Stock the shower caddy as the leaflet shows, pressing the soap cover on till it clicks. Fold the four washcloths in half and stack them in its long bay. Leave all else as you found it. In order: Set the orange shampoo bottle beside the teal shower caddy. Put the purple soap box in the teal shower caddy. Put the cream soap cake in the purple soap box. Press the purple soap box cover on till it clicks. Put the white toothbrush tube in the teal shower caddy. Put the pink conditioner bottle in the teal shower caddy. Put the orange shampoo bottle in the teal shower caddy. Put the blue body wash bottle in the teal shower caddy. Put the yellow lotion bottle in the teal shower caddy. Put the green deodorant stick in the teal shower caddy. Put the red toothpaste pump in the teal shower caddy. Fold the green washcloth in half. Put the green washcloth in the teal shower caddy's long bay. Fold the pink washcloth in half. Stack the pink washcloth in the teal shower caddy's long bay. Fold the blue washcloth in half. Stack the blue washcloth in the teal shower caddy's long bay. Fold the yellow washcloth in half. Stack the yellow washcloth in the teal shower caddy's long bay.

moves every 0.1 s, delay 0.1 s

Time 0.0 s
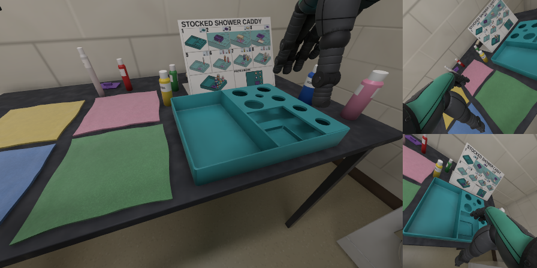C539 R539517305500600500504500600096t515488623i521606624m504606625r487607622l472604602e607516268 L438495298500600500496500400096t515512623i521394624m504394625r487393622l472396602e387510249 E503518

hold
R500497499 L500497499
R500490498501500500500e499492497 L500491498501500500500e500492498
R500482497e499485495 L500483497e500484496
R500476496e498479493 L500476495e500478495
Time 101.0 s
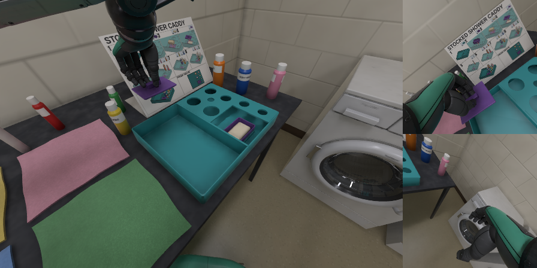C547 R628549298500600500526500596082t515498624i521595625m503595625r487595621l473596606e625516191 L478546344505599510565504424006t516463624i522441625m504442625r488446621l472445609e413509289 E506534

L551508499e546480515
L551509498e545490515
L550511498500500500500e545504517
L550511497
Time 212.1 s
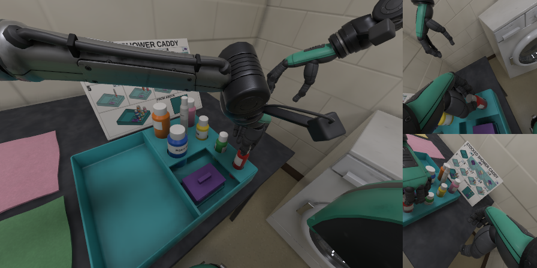C543 R570544352500600500415500553057t515511624i521582626m504583625r487583621l472585609e626514268 L540563313503600500436502423014t516469624i521440626m504440626r488446622l472444610e441508269 E474532

L500500500t500501500i500499500r500498500l500498500
Lt500502500i500498500m500498500r500497500l500497500
Lt500502500i500498500m500497500r500497500l500497500
Lt500505500i500493500m500494500r500493500l500493500
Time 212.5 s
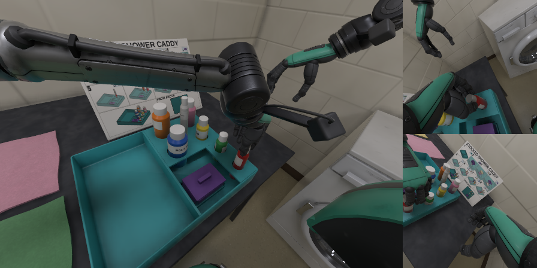C543 R570544352500600500415500553057t515511624i521582626m504583625r487583621l472585609e626514268 L540563314503600500436502423019t516471624i521438626m504437626r488443622l472441610e441508269 E474532

Lt499510500i500488500m500489500r500483500l500484500
Lt499512500i500486500m500487500
Ll500489500
Lt500504500r500492500l500491499
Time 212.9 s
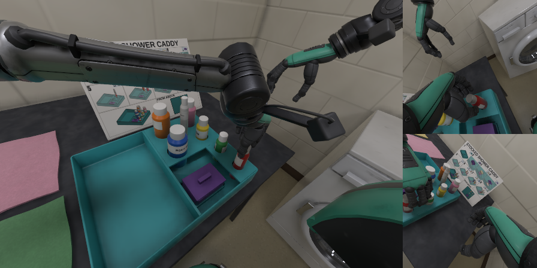C543 R570544352500600500415500553057t515511624i521582626m504583625r487583621l472585609e626514268 L540564314503600500436502423044t515483624i521424626m504424626r488427622l472426610e441508269 E474532

hold
hold
Ll500499500
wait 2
L500483499
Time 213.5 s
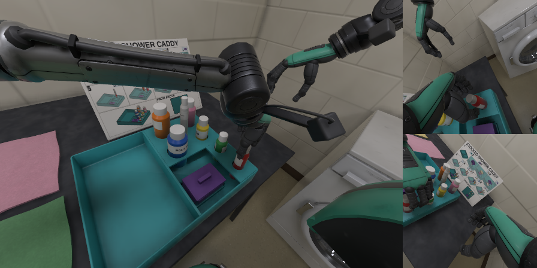C543 R570544352500600500415500553057t515511624i521582626m504583625r487583621l472585609e626514268 L540564313503600500436502423046t515484624i521423626m504423626r488422622l472420609e441508269 E474532

L498467499
L488464498500500501500
L476470496e480488489
L463480494500500501500e471491486
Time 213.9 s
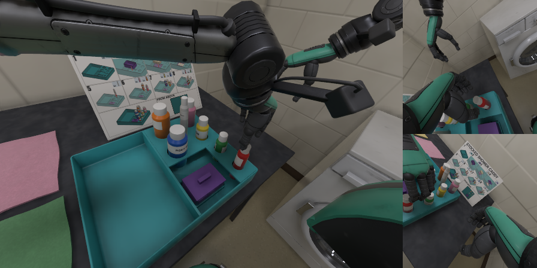C543 R570544352500600500415500553057t515511624i521582626m504583625r487583621l472585609e626514268 L536552313502600500436502423046t515484624i521423626m504423626r488422622l472420609e437504266 E474532

L455488492500500501500
L450496491499500502500
L450497490
L451499489e459506475
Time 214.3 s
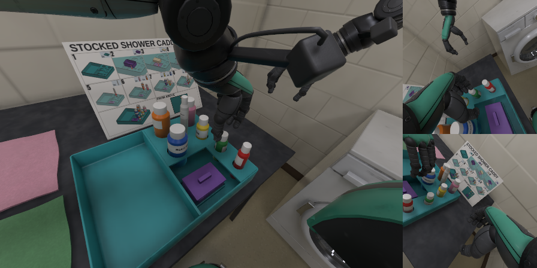C543 R570543352500600500415500553057t515511624i521582626m504583625r487583621l472585609e626514268 L518547309501600500436501423046t515484624i521423626m504423626r488422622l472420609e420504257 E474532

L451500489500501501500e461506472
L451500489
L451500489499501500500
L450501489499502500500
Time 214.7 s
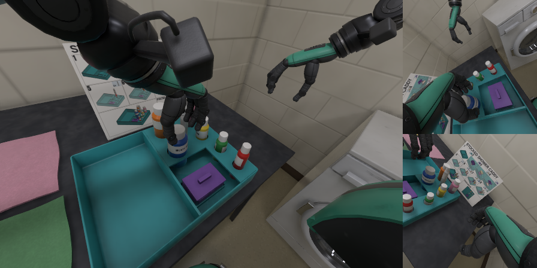C543 R570544352499600500415500553057t515511624i521582626m504583625r487583621l472585609e626514268 L497547305501600501435501424046t515484624i521423626m504423626r488422622l472420609e404509245 E474532

L450501490
L450500490e474513463
L450500491499501501500e479511464
L450500493e482513465
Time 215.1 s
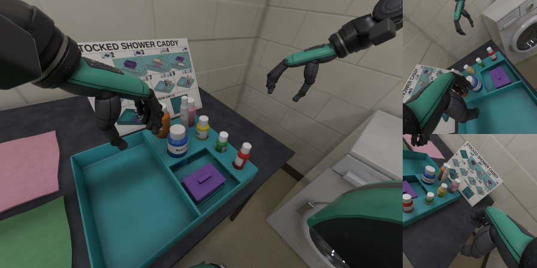C543 R570544352500600500415500553057t515511624i521582626m504583625r487583621l472585609e626514268 L476547300501600501434501425046t515484624i521423626m504423626r488422622l472420609e392515229 E474532

L450501495499501500500e485514467
L450502497499502500500e488513469
L450504498e491512472
L450505499500501501500
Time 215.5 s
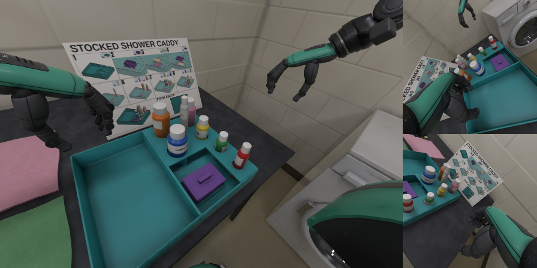C543 R570544352500600500415500553057t515511624i521582626m504583625r487583621l472585609e626514268 L454547298501600500432501427046t515484624i521423626m504423626r488422622l472420609e387521215 E474532

L450507500
L453508501500501500500
L456508502
L461508503499501501500
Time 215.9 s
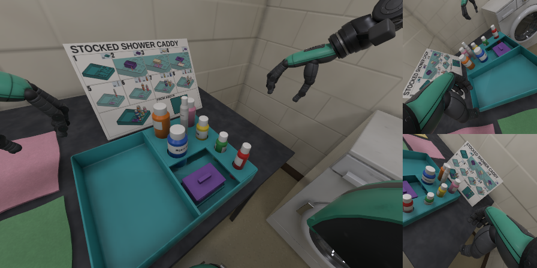C543 R570544352500600500415500553057t515511624i521582626m504583625r487583621l472585609e626514268 L434551299501600501431501427046t515484624i521423626m504423626r488422622l472420609e385526207 E474532

L466508503
L471506503500501501500
L477505502
L487502501
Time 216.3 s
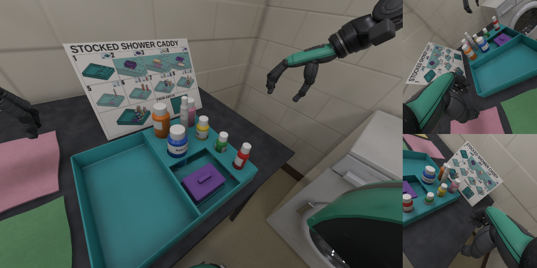C543 R570544352500600500415500553057t515511624i521582626m504583625r487583621l472585609e626514268 L419554300500600500430500428046t515484624i521423626m504423626r488422622l472420609e385528205 E474532

L496500500500500500500
hold
hold
L500500500
hold
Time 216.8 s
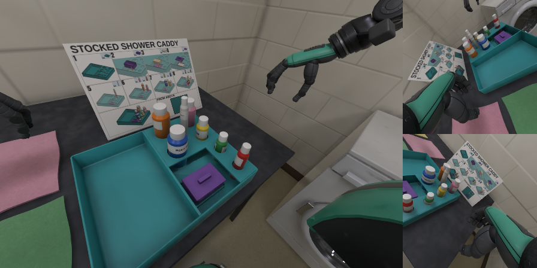C543 R570544352500600500415500553057t515511624i521582626m504583625r487583621l472585609e626514268 L417554300500600500430500428046t515484624i521423626m504423626r488422622l472420609e385528205 E474532

B498502499
B493507496
B485515492
B477522488
B470529484
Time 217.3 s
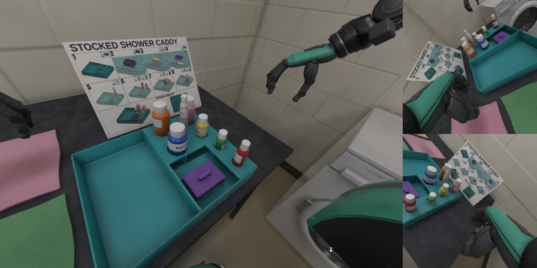C543 R570545352499600499415500553057t515511624i521582626m504583625r487583621l472585609e625514264 L417554300500600500430500428046t515484624i521423626m504423626r488422622l472420609e384528203 E474532

B466533481
B463536479
B463537479
B464536480
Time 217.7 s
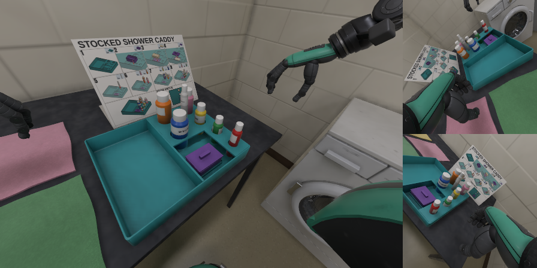C543 R570544352500600500415500553057t515511624i521582626m504583625r487583621l472585609e625514264 L417554300500600500430500428046t515484624i521423626m504423626r488422622l472420609e384528204 E474532

B467533482
B471528485
B478521488
B486514492
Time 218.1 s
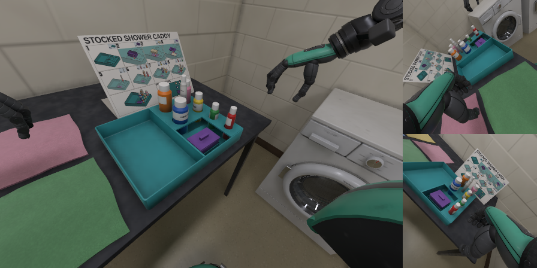C542 R570544353500600500415500553057t515511624i521582626m504583625r487583621l472585609e626514267 L417554300500600500430501428046t515484624i521423626m504423626r488422622l472420609e385528205 E474532

B494506496
hold
hold
hold
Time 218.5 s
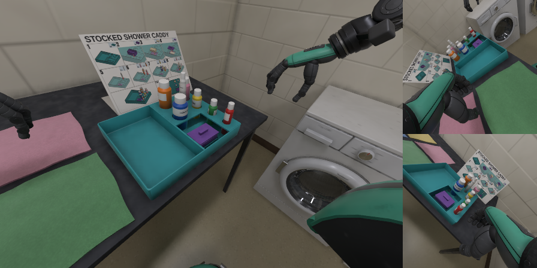C543 R570544352500600500415500553057t515511624i521582626m504583625r487583621l472585609e626514268 L417554300500600500430500428046t515484624i521423626m504423626r488422622l472420609e385528205 E474532

hold
hold
hold
hold
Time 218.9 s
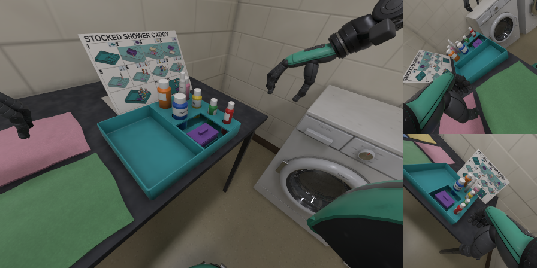C543 R570544353500600500415500553057t515511624i521582626m504583625r487583621l472585609e626514268 L417554300500600500430500428046t515484624i521423626m504423626r488422622l472420609e385528206 E474532

hold
hold
hold
E508501
E532505
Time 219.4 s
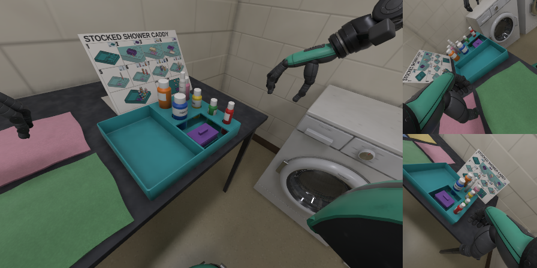C543 R570544352500600500415500553057t515511624i521582626m504583625r487583621l472585609e626514268 L417554300500600500430500428046t515484624i521423626m504423626r488422622l472420609e385528206 E474532

E564511
E592517
E603519
E593517
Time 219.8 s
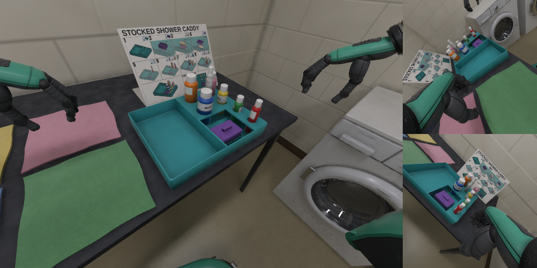C547 R600543332500600500432500573057t515511624i521582626m504583625r487583621l472585609e632513236 L439553321500600500414500449046t515484624i521423626m504423626r488422622l472420609e382527238 E490534

E564512
hold
hold
hold
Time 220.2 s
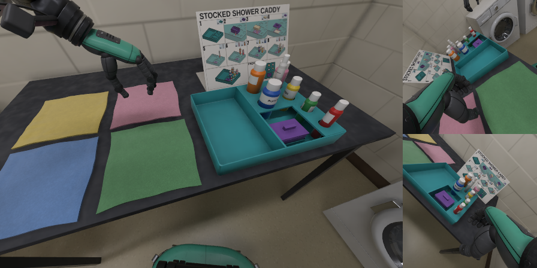C550 R623543304500600500454500589057t515511624i521582626m504583625r487583621l472585609e629513203 L465553336500600500404500474046t515484624i521423626m504423626r488422622l472420609e389527271 E505537

hold
hold
hold
R485500501500495500500t500502500i500499500m500498500r500498500l500499500 L499505500t500501500i500499500m500499500r500499500l500499500
R468500503500489500500m500499500r500496500l500496500 L498511499t500502500m500498500
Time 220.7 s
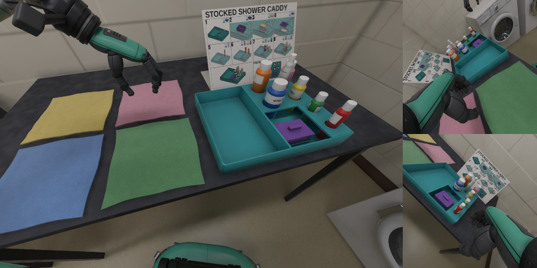C550 R622543303500600500452500588057t515511624i521582626m504583625r487583621l472584609e629513203 L466553337500600500403500474046t515484624i521422626m504423626r488422622l472420609e389527272 E506537

R458501505500485500500t500508500i500496500m500498500 L497515499
R454502506500484500500t500503500m500497500 L497515500t500501500r500499500l500499500
R453502505500483500500t500506500i500497500m500498500 L498516500
R453503504500483500500t500499500m500498500 L499517500
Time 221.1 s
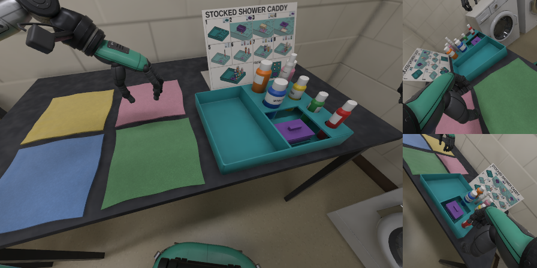C550 R603543306500600500433500574048t515516625i521579626m504580625r487579621l472581609e632519210 L465560336500600500403500474049t515485624i521422626m504421626r488421622l472419609e388529270 E506537

R453504503500483500500 L499516500
R453504502500484500500m500499500 L498516500
R453504501500484501500 L497516500
R452504501500484501500 L497516499
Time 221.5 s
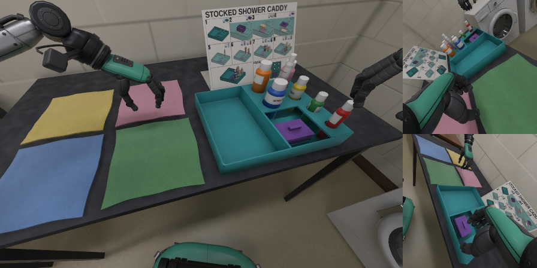C550 R583545306500600500417500556048t515515625i521578626m504579625r487579621l472581609e633534226 L464567336500600500403500474049t515485624i521422626m504421626r488421622l472419609e387531269 E506537

R451505500500484500500 L498516499
R451506499500485500500 L499516500
R451507498500486500500 L499516500
R451509497500487500500 L499516500
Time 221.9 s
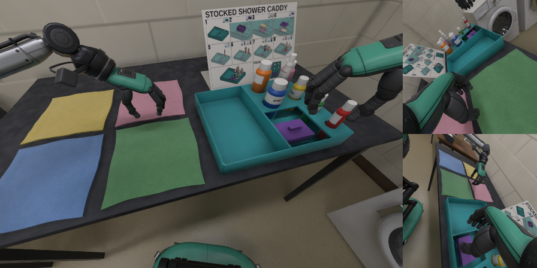C550 R562548306501600500407501536048t515515625i521578626m504579625r487579621l472581609e628545245 L463574336500600500403500474049t515485624i521422626m504421626r488421622l472419609e387533268 E506537

R452510496500487500500 L499516499
R452512496500487501500 L498515499
R452513496500486501500 L498516499
R452514495500486501500e477509530 L499516500
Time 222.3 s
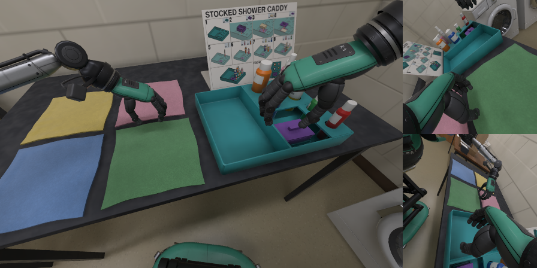C550 R541553304501600500401501517048t515515625i521578626m504579625r487579621l472581609e619551260 L463581336500600500403500474049t515485624i521422626m504421626r488421622l472419609e386534268 E506537

R452513495500487500500 L499515500e500500500
R452514494500487500500 L499513500
R453514493501489501500 L499512500
R453514493501492501500 L499512499
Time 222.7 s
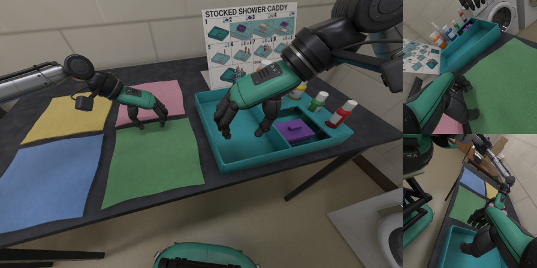C550 R521559302501600500400501498048t515515625i521578626m504579625r487579621l472581609e607555273 L462587336500600500403500474049t515485624i521422626m504421626r488421622l472419609e386535267 E506537

R454515493500493501500 L500509500
R453516493500493501500 L500507500
R454517493500493501500
R454518492500494501500
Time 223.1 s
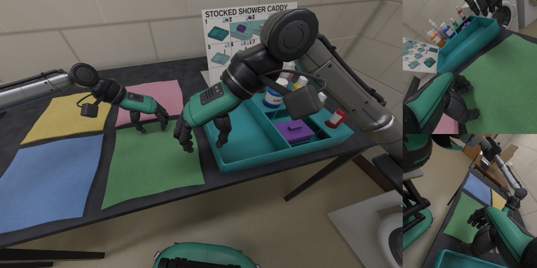C550 R501566299501600500401501487048t515515625i521578626m504579625r487579621l472581609e593558281 L462591336500600500403500474049t515485624i521422626m504421626r488421622l472419609e386536267 E506537

R455521492500494501500
R457523492501493501500 L500500500
R461525493501493501500
R466527494500494501500
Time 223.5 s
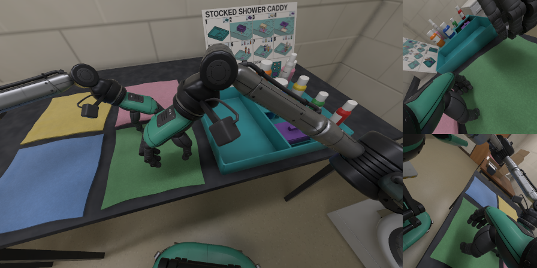C550 R482576296501600500403501477048t515515625i521578626m504579625r487579621l472581609e579561285 L462591336500600500403500474049t515485624i521422626m504421626r488421622l472419609e387536268 E506537

R474529495
R482529496500499500500
R489526498
R492521499
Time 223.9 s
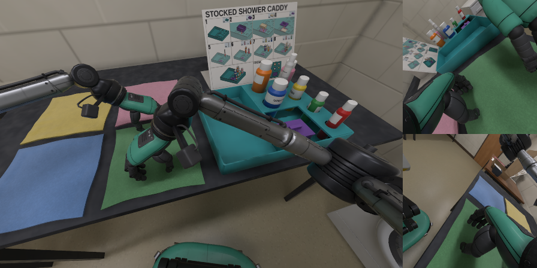C550 R473588294501600500403501474048t515515625i521578626m504579625r487579621l472581609e572566285 L462591336500600500403500474049t515485624i521422626m504421626r488421622l472419609e386536268 E506537

R496513499
hold
hold
hold
